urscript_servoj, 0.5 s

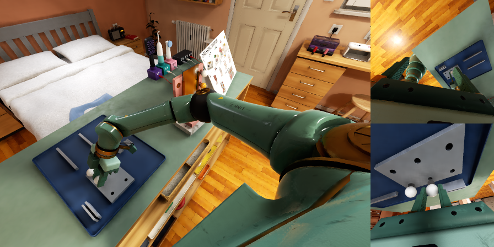R joints 74 13 -94 74 -99 58 119, 471 71 54, -8 55 -83, -99 -14 0, 28. L joints 130 72 -96 112 -127 144 -134, 371 370 393, 1 0 -100, 87 -50 0, 110. Torso joints 381. Base. Head -36 47. Camera 116 -46 577, 55 -40 -73, -59 -81 0
servoj([1.2862, 0.2182, -1.6441, 1.2844, -1.7338, 1.0106, 2.0738]) # right
rq_move(190) # right
servoj([2.2625, 1.2549, -1.6724, 1.9466, -2.2088, 2.5096, -2.3347]) # left
rq_move(0) # left
set_torso([0.381])
set_base([0.000, 0.000, 0.0000])
set_head([-0.6267, 0.8214])

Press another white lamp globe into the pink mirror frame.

servoj([1.3432, 0.5698, -1.6126, 1.5912, -1.7136, 1.0287, 1.9529]) # right
rq_move(213) # right
servoj([2.2630, 1.2556, -1.6723, 1.9475, -2.2089, 2.5101, -2.3347]) # left
set_base([0.000, 0.000, -0.0003])
